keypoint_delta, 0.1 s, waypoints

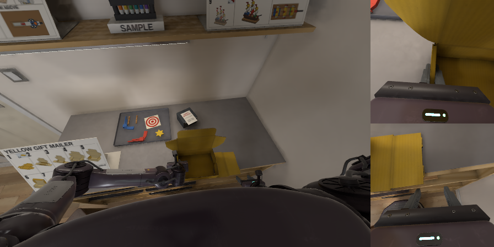R 353 807 167, -5 82 57, 100 1 8, 60. L -47 751 249, -6 82 58, 100 0 9, 9. Base. Head -9 54. Camera 1589, 0 81 58, 100 0 0

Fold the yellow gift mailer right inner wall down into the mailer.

R500500499 L502500500492500500501500501 B500500500 E499499
